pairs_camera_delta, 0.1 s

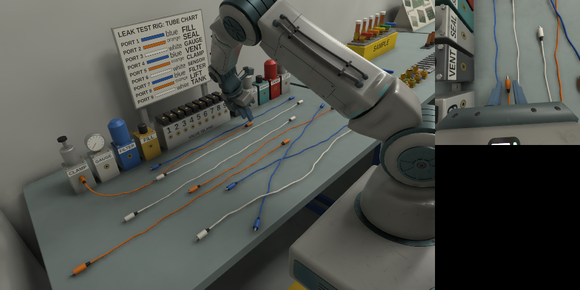R 110 -105 1028, 43 58 69, 64 34 -69, 23. Base. Camera 1353, -12 -84 -52

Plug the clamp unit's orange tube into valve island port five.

position x=+2 y=+10 z=+6 rotation rx=-0.2 ry=+0.7 rz=+0.3 | base forward=+0 left=+0 turn_left=+0.0
